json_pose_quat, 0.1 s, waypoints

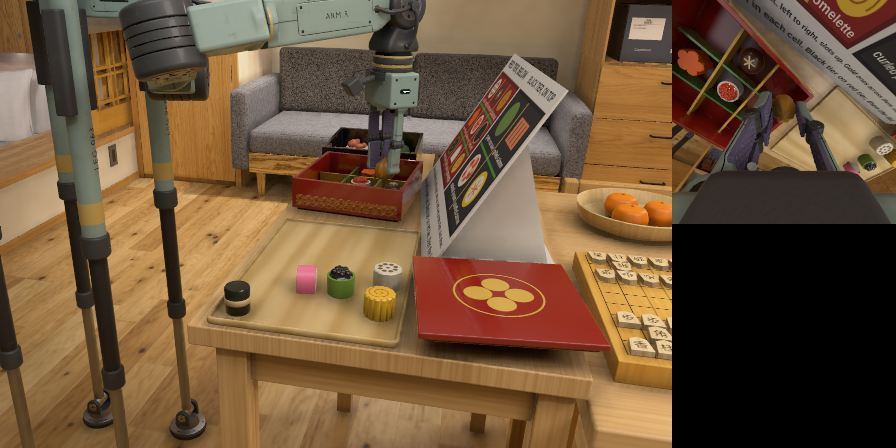R 636 -85 861, 0 -1 -100, 63 -78 0, 30. Base. Camera 751 -1067 1133, -18 91 -37, 98 21 2
{"arm": {"position": [0.636, -0.085, 0.861], "rotation": [0.003, 0.943, 0.332, -0.002], "gripper": 0.030}, "base": [0.000, 0.000, 0.000]}

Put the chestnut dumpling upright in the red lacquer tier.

{"arm": {"position": [0.637, -0.076, 0.818], "rotation": [0.002, 0.943, 0.334, 0.000], "gripper": 0.029}}
